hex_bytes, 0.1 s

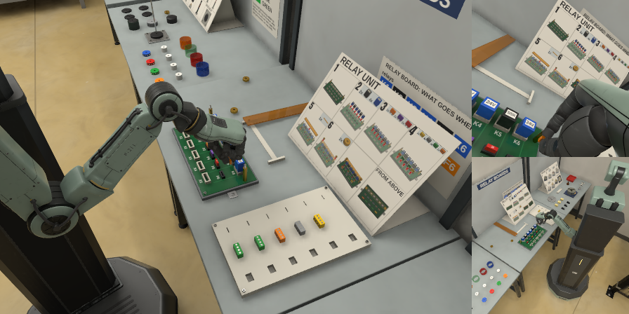R -21 680 681, 8 100 1, 97 -8 22, 0, tips 20 47 148, 22 66 150, 8 54 76, -13 51 67. Base. Camera 784, 0 71 71, 100 1 0

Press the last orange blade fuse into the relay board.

8477B6884800800800FFF800800800800800800800800800800800800800800800
